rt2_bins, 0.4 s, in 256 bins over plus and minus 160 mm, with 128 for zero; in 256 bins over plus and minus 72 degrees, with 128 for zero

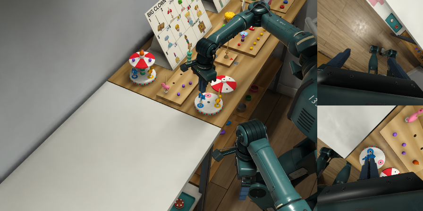R 430 -286 118, 0 0 -100, 53 -85 0, 4. L 340 240 242, 0 0 -100, 0 -100 0, 110. Base. Camera 541 959 1261, 4 -71 -71, -100 -5 -1

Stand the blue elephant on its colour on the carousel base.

0 129 128 124 128 128 128 255 128 128 128 128 128 128 0 128 128 128
